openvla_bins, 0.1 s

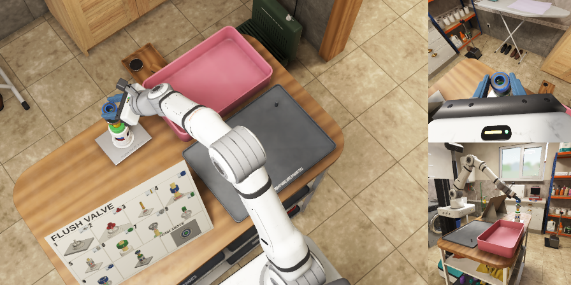R -304 -100 1561, -77 5 64, 24 -90 37, 44. Base. Camera 1654, -2 -38 -93

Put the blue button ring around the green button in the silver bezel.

129 129 131 128 128 128 79 128 128 128
